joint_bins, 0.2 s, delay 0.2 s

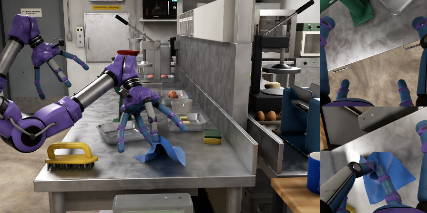R joints 34 -2 82 22 -153 -27, 632 -403 965, -6 -60 -80, 27 76 -59, 0, tips 0 -5 179, 116 0 177, 4 12 181, -116 0 177. L joints 30 -11 116 72 -158 143, 629 153 1092, 47 -23 -86, -37 -93 5, 195, tips 0 110 179, 110 0 179, 0 -110 179, -110 0 179. Camera -88 -1166 1308, 68 70 -22, 71 -70 0

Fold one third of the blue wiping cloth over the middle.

126 127 126 128 136 126 0 128 128 128 128 128 128 128 128 128 128 128 128 128 128 128 128 128 128 255 128 128 128 128 128 128 128 128 128 128 128 128
